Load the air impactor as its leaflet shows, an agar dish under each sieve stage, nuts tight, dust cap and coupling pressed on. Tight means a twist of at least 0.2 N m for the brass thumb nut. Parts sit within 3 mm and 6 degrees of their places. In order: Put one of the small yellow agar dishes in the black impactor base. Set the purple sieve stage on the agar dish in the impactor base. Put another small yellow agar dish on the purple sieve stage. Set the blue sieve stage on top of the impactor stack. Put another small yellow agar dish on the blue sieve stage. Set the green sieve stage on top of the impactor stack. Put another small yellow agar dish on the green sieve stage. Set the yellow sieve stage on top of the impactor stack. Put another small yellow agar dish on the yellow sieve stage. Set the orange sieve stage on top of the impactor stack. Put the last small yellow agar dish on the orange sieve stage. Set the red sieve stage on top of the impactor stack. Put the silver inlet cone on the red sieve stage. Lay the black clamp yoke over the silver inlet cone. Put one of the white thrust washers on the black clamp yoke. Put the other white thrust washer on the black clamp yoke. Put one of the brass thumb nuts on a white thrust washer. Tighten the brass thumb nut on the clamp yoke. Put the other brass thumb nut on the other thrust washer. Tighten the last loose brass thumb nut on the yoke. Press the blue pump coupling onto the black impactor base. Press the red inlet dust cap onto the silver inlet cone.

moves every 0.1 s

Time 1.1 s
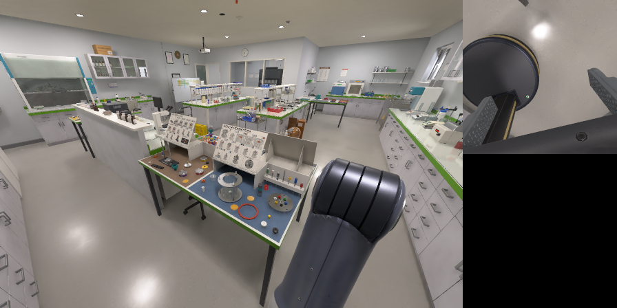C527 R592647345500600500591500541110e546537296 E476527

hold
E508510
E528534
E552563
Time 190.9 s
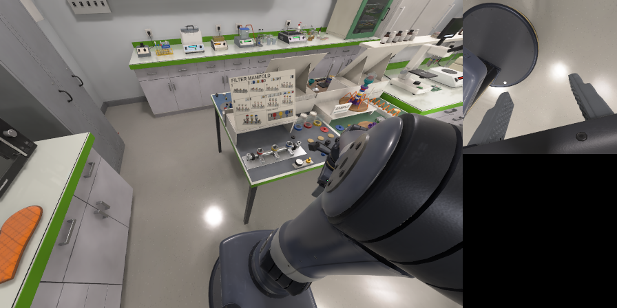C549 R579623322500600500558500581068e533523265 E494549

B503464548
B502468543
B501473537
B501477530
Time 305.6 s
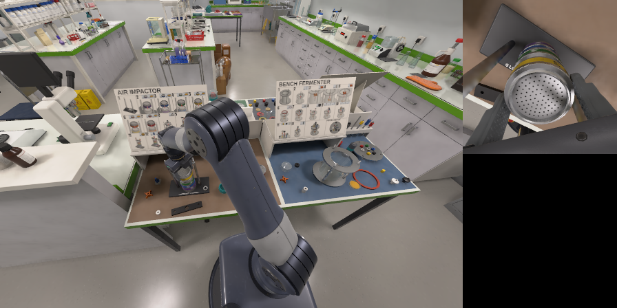C549 R445652356500600500556500583072e494544308 E494549

R500505499
R499510499
R500511499
R501507499
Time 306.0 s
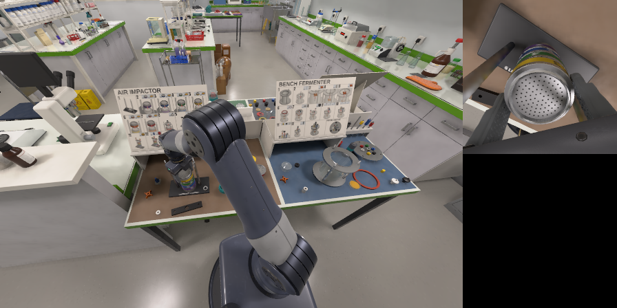C549 R445656356501600500556500583072e493545309 E494549

R502504499
hold
hold
R501501499500500500514
hold
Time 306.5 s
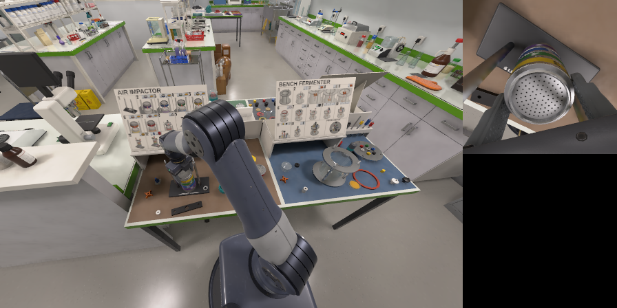C549 R445657356501600500556500583078e492546309 E494549

hold
R501499500
hold
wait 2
R501485500
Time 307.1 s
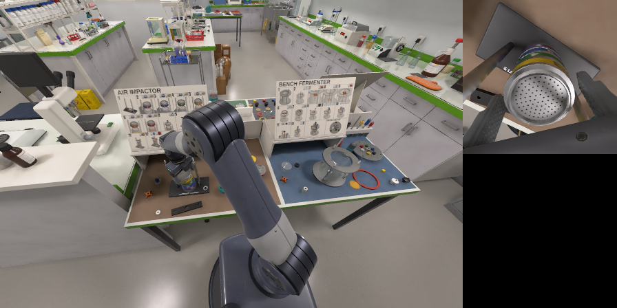C549 R445657355501600500556500583086e492546309 E494549

R501470500
R501456499
R502448498
R501443498
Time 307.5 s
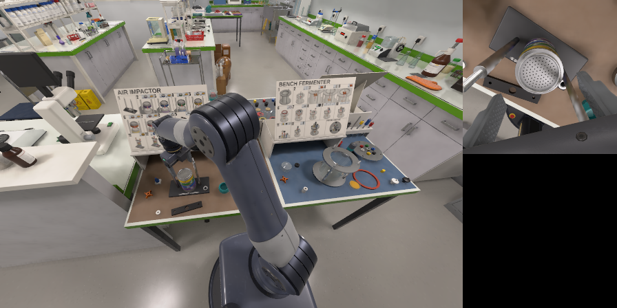C549 R445637355500600500556500583086e498540304 E494549

R500443498
R500446498
R501451499
R502462499
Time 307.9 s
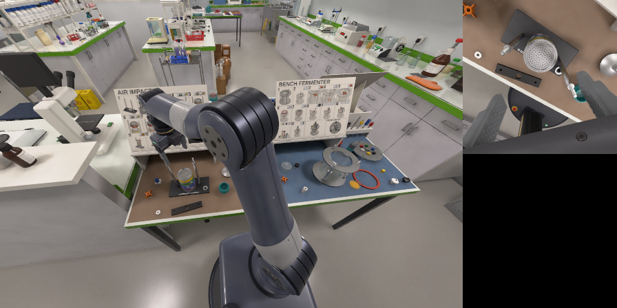C549 R445615355500600500556500583086e503535298 E494549

R502474499
R501487500
R501496500
hold
hold
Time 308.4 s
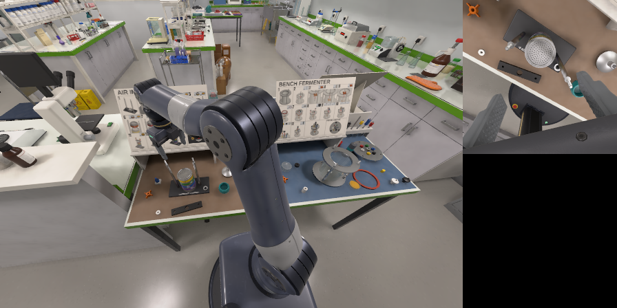C549 R445610355501600500556500583086e504534297 E494549

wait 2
B500498500
B499491500
B499480501
B498469501
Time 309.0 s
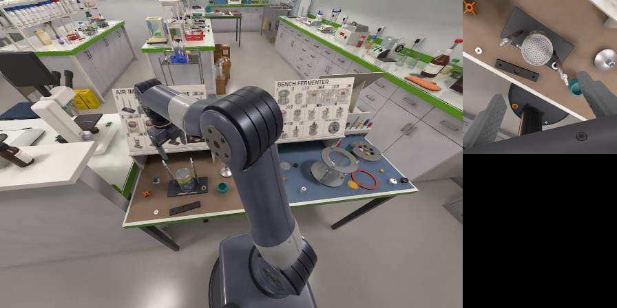C549 R445610355501600500556500583086e505534297 E494549

B497459501
B497451501
B497444502
B496439502
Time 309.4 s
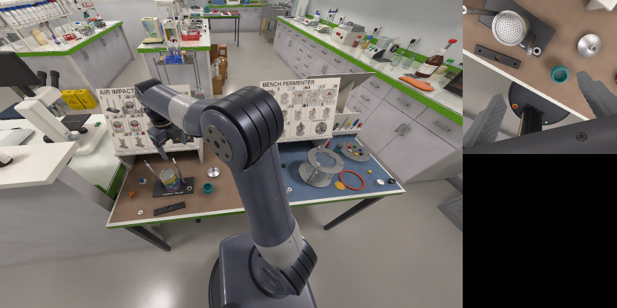C549 R445610355501600500556500583086e505534297 E494549

B496435502
B496433502
B496433502
B496435502
